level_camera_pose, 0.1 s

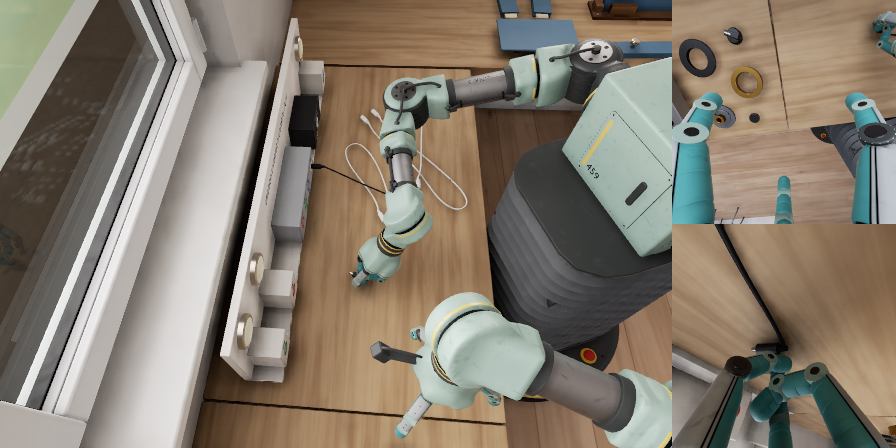R 20 964 416, -37 92 -15, 31 -3 -95, 5, tips 0 1 137, -18 -10 95, -9 -4 148. L 120 700 135, 0 100 0, -29 0 96, 142, tips 0 82 147, 71 -41 147, -71 -41 147. Base. Camera 1690, -4 86 51, 100 4 0
R505741354463592485531497405005t500500500i500500500m500500500 L530675284500600500471500596142t500500500i500500500m500500500 B500500500

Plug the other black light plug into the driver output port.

R505735355463592485531497405000t500498503i500500501m507499497
